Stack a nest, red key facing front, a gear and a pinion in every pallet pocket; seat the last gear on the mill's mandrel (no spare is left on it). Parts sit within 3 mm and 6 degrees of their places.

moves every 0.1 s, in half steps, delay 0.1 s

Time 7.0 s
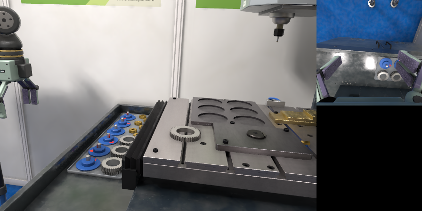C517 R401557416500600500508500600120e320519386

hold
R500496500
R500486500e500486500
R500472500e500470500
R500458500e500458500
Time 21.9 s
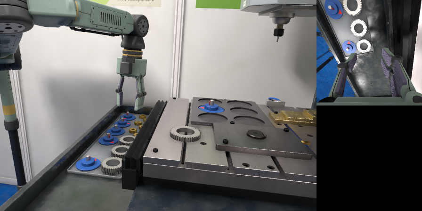C517 R474560444494600494590503456059e422494375

R421574496497532503500
R424580497496532501500
R428584496494534502500
R429586495494532502500
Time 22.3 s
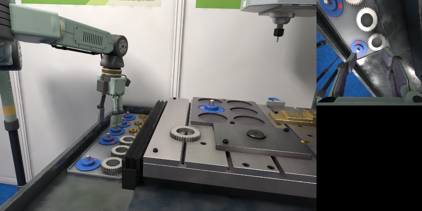C517 R459574443492599493579502439059e417496371

R438584496496528501500
R447578497498520501500
R461568500498512501500
R478550500498506501500
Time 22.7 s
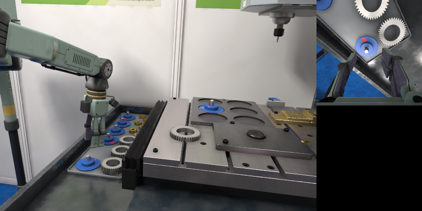C517 R444594442489599491564500423059e417504369

R492526501500502500500
R497508499
hold
hold
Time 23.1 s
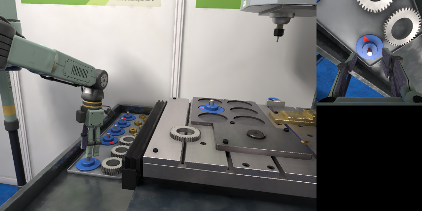C517 R443598442489599491563500422059e417506369

R501520497
R501540497
R502544499
R500534500
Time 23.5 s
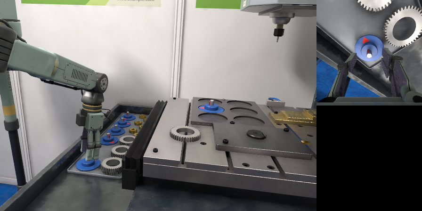C517 R443603441489599491563500422059e418508369

R500520500
R500510500
hold
hold
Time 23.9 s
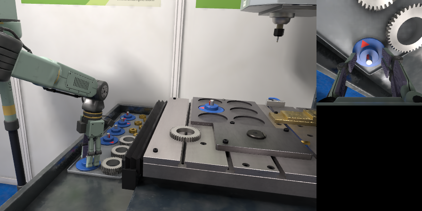C517 R443608441489599491563500422059e419511369

R500500500500500500475
hold
hold
hold
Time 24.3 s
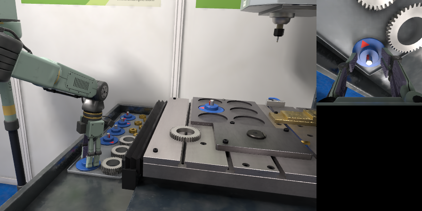C517 R443608441489599491563500422054e419512369

hold
hold
hold
hold
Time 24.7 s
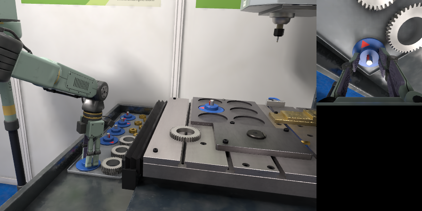C517 R443608441489599491563500422045e419512369

R500474500
R504446499499498498500e486470497
R518420495499488498500e482454498
R532406494499476503500e489446504
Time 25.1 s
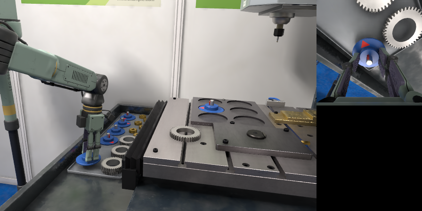C517 R444600441490599491564500423045e418508369

R547398493499462503500
R555400492499450503500
R561400491499444503500
R565402490498442501500
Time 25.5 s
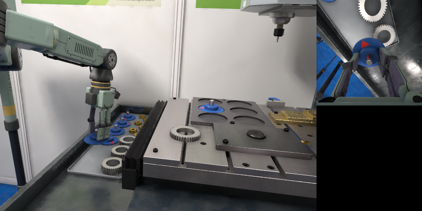C517 R454579440492599488584500445045e416497370

R573410489496444501500
R581420488496444501500
R593430485498444501500
R601442484497442499500
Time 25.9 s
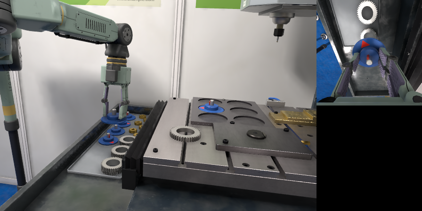C517 R472559437497599484599501489045e419490375

R605454483497444499500
R611462483497442499500
R613474482497444497500
R615482481497444497500
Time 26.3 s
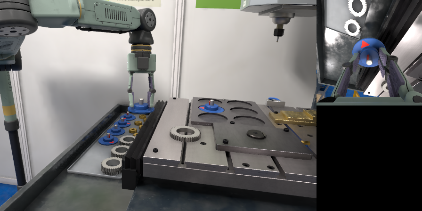C517 R492551434503599483597501525045e426490379

R617488481497444497500
R617492481497442497500
R617496481499442496500
R615500481499444496500
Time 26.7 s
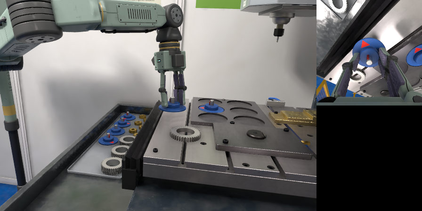C517 R516549430510598485578501562045e436494386

R613504482498452494500
R608506484498460494500
R583506487499476496500
R562504489499488496500
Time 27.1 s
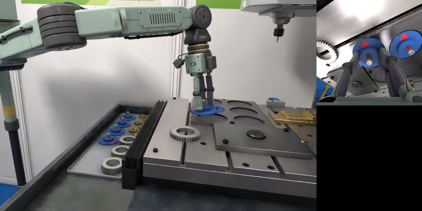C517 R539549427516598489554500584045e446499395

R534500493
hold
hold
hold
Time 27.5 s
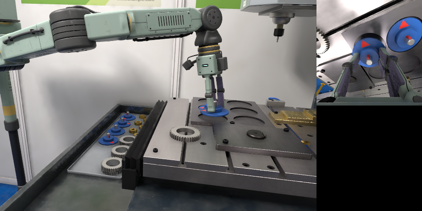C517 R545549426518598489552500586045e450500401

R501510502
R500518504500498500500
R500520504
R500516500
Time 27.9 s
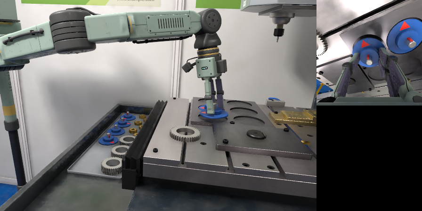C517 R545552426518598489551500586045e450501401

R498512501
R494508502
R496506501501500504500
R500506500505500507500
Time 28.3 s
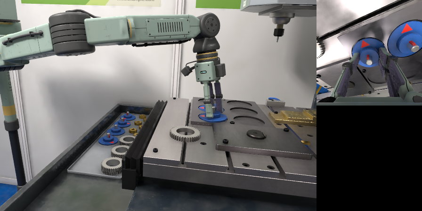C517 R544554427518598489551500586045e450502400

R502506499505500509500
R504506499505500507500
R502504499501500504500
hold
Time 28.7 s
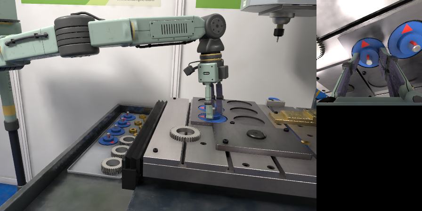C517 R545555426512599493551500586045e452504402

hold
R500504500500500500514
hold
hold
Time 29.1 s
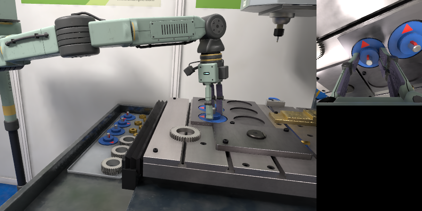C517 R545555426512599492551500586049e452504403

hold
hold
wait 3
R500480500
R495462504
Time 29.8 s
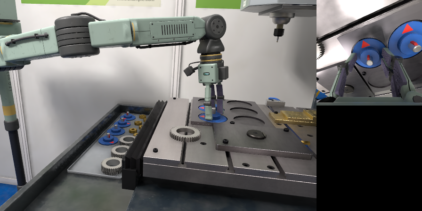C517 R545556426512599493551500586059e452504403

R472452515501498504500
R444456528503498507500
R426464537506496510500
R417472541507494512500
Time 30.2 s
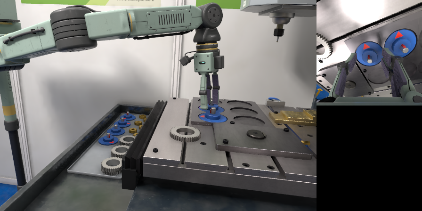C517 R537546430509599494550501587059e448498399

R417480541507494512500
R426484537507494512500
R442486529506496510500
R459490520
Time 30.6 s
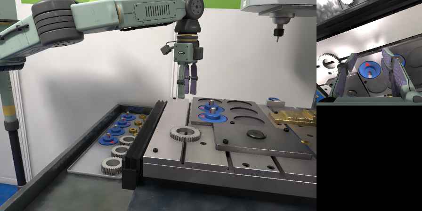C517 R521542438502600499546500589059e443496393

R476496511
hold
R500500500
hold
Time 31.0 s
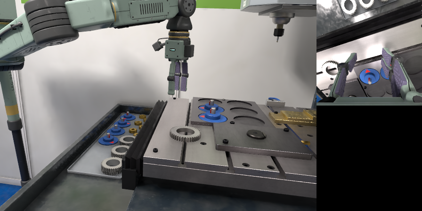C517 R517541440500600500546500589059e442496392

B500501500
B508505500
B521513499
B533521498
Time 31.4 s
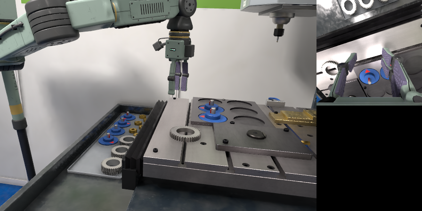C517 R518540441500600500546500589059e446496393

B538525497
B535523497
B523515498
hold
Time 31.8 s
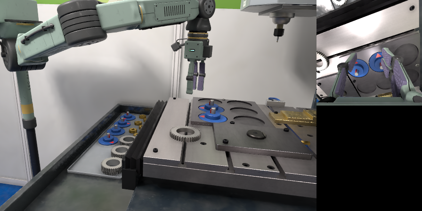C517 R533541447500600500547500589059e458496399

hold
hold
hold
hold
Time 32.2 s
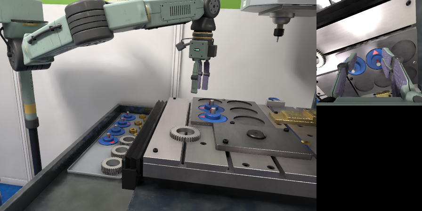C517 R535541447500600500547500588059e460496399

hold
hold
hold
R480500510
R456502524
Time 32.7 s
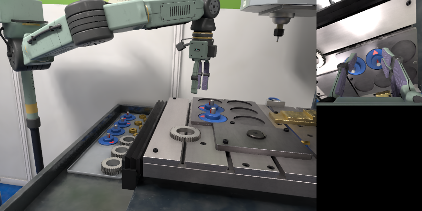C517 R535541447500600500547500588059e460496399

R430504536501500502500
R416508543502500506500
R405514549
R405520549504500505500
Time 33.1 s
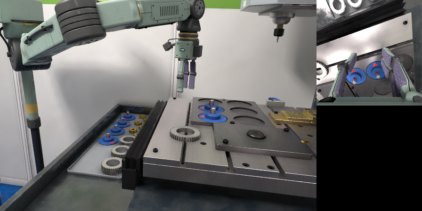C517 R520543455498600500547501588059e455495393

R405528549505498507500
R404534550505498509500
R409540548504500509500
R411546547503500507500
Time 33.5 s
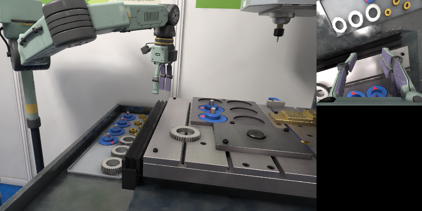C517 R502548464496600502546500589059e452497390

R415554546505500507500
R418560543505500507500
R422568541505500507500
R423572540505500507500
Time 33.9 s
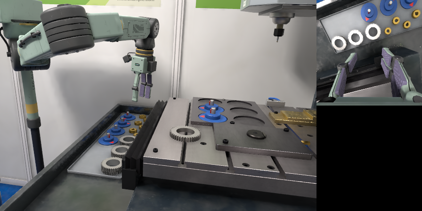C517 R482560475491599505546500589059e452502389

R425574540505500507500
R430574536502498506500
R432578535502498506500
R434582534505500507500
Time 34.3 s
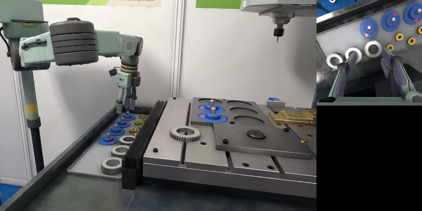C517 R466577482487599506546501589059e456510391

R439580532
R449576528503500503500
R463564521
R478548511
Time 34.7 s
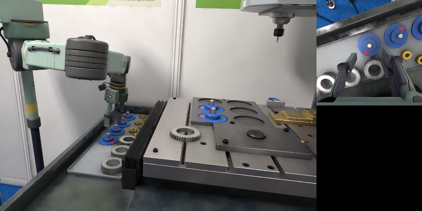C517 R455592488484598508546500589059e460517394

R493524503
R496508501501500502500
hold
hold
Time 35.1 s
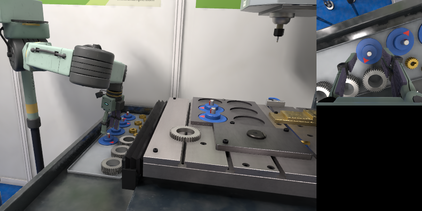C517 R452598490483598509546500589059e462521396

R498520501
R497540503
R497544503
R498532501
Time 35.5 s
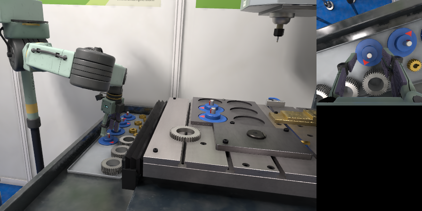C517 R452602490483598509546500589059e462523396

R499520498
R500510500
R500504500
hold
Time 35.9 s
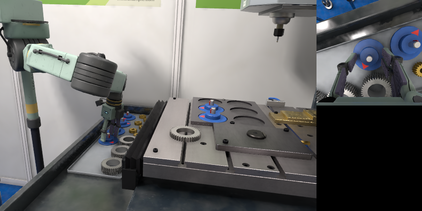C517 R451607490483598509546500589059e463526397

hold
R500500500500500500475
hold
hold
hold
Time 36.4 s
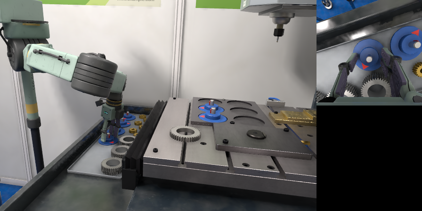C517 R451607490483598509546500589053e463526397

hold
hold
hold
hold
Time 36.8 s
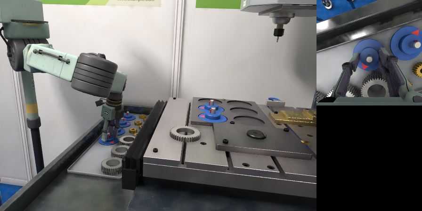C517 R451607490483598509546500589045e463526397

R502476499
R503450497
R518424491500510500500
R532412483500520500500
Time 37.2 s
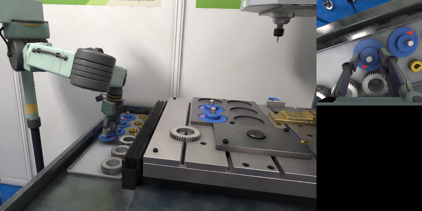C517 R453598489483598509548500588045e461520395

R547404477501534502500
R554404473501544502500
R558408471501552502500
R561408470501556502500
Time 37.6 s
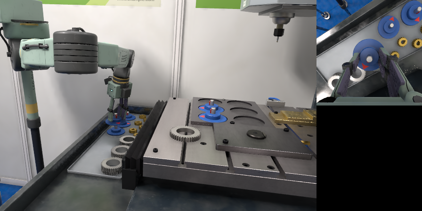C517 R462581485485598513568500574045e455512389

R565410468501556502500
R567414468503556501500
R573420467502556499500
R579424465502556499500
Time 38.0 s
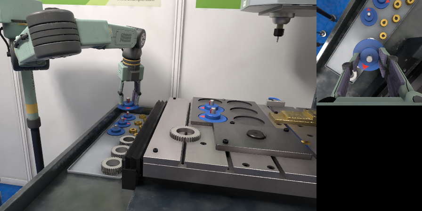C517 R476562478491598520592500540045e446503384

R584432463501556502500
R591440463503556501500
R596450461502556499500
R599458462501556497500
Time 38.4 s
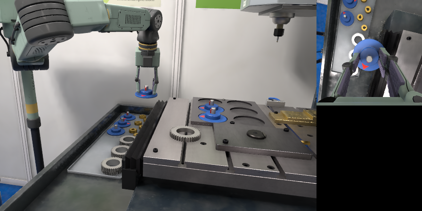C517 R494548471499597523600501500045e442495383

R601468463499556498500
R605476461499556498500
R607484461501556497500
R606490463501554497500e536516520
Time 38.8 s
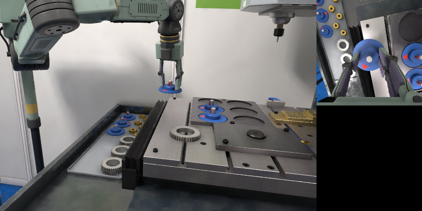C517 R519541462510597521590501456045e445489388

R608496463501556497500e544522524
R608502464501556497500
R608502464500556496500
R608502463499556496500
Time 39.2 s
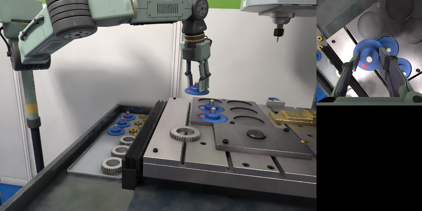C517 R539541455517597518569502427045e453491393

R610506462499556496500
R607510467499552496500
R602522471499544496500
R596534476499534496500
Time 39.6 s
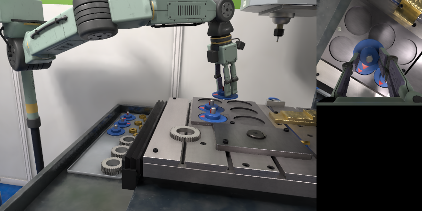C517 R561542447523597510535501406045e463492404

R571538485499520496500
R548532490499510496500
R525520497
hold
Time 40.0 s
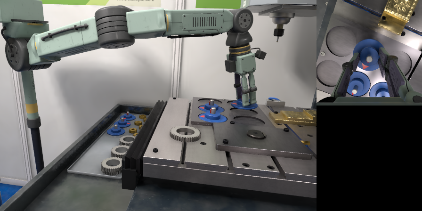C517 R575549444525597506522501403045e472498416

hold
hold
R500508500
R500516500
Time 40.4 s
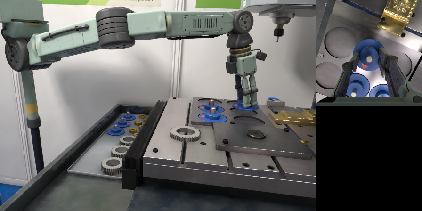C517 R575549444526596506523500403045e473498417

R500520500
R498516501
R496512500
R493508498499500503500
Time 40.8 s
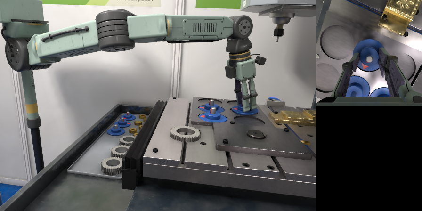C517 R575553444526596506523500403045e473500416

R497506499500500504500
R501506502498500507500
R503506501497500510500
R503506501497500510500
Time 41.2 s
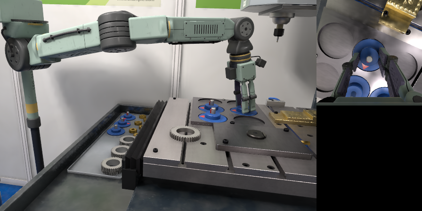C517 R575554444522597505523500403045e474501417

hold
hold
hold
R502504499500500500514
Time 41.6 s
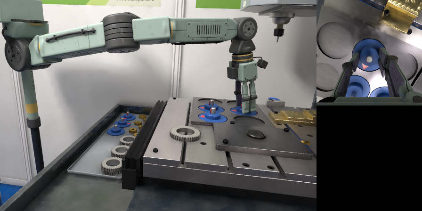C517 R575555445519598504523500403045e476501421

hold
hold
R500500500
hold
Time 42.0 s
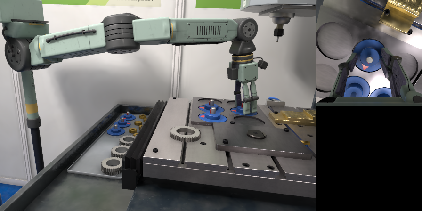C517 R575555444519598504523500403059e476502422

hold
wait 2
R500476500
R495454504
R471444524
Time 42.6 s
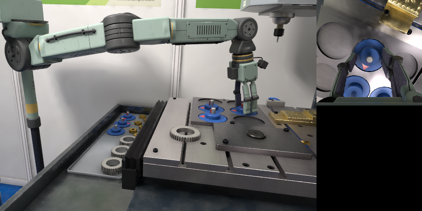C517 R575554444519598504523500403059e476501422

R445452545
R426472559499500503500
R416490567500500504500
R416500571500500506500
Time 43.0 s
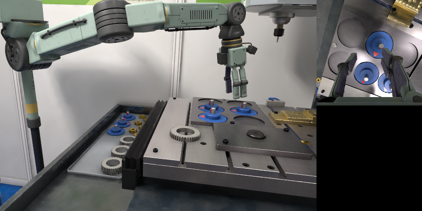C517 R565544452519598504523500403059e470493416

R412502573500500506500e480488476
R412502573500500506500e488502481
R412502571500500506500e490498487
R412504573500500506500e497504493
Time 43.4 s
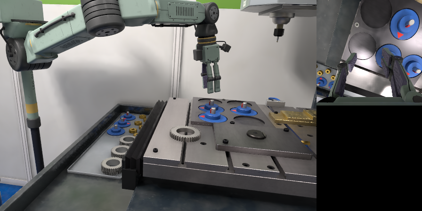C517 R547544467516599503522500403059e466490410

R412506573e502514495
R414510572500500506500e505510502
R415514569e506498510
R412518573500500506500e508494516
